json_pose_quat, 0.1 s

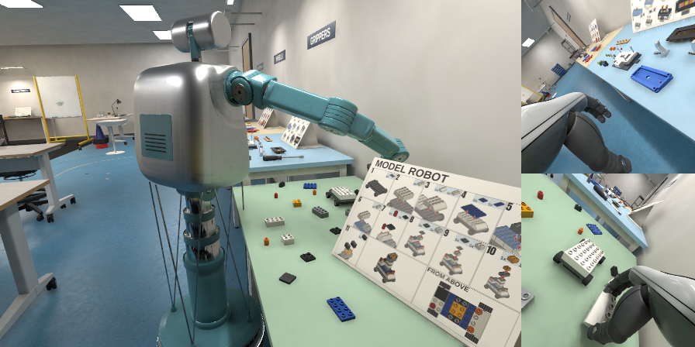R 395 -559 50, -1 0 -100, 76 65 -1, 57, tips 16 9 125, 23 82 125, 6 81 125. L 410 350 209, 0 1 -100, -78 -63 -1, 75, tips 15 -2 124, 23 -92 125, 6 -92 125. Base. Camera -719 -876 458, 76 59 -27, 60 -80 -4
{"right": {"position": [0.395, -0.559, 0.050], "rotation": [0.003, -0.419, -0.908, 0.002], "gripper": 0.057, "thumb": [0.016, 0.009, 0.125], "index": [0.023, 0.082, 0.125], "middle": [0.006, 0.081, 0.125]}, "left": {"position": [0.410, 0.350, 0.209], "rotation": [0.004, -0.903, 0.430, 0.000], "gripper": 0.075, "thumb": [0.015, -0.002, 0.124], "index": [0.023, -0.092, 0.125], "middle": [0.006, -0.092, 0.125]}, "base": [0.000, 0.000, 0.000]}

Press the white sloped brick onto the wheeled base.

{"right": {"position": [0.418, -0.546, 0.058], "rotation": [0.001, -0.493, -0.870, 0.000], "gripper": 0.042, "thumb": [0.018, 0.053, 0.112], "index": [0.022, 0.058, 0.121], "middle": [0.005, 0.058, 0.119]}, "left": {"position": [0.410, 0.349, 0.209], "index": [0.023, -0.091, 0.125], "middle": [0.006, -0.093, 0.125]}}
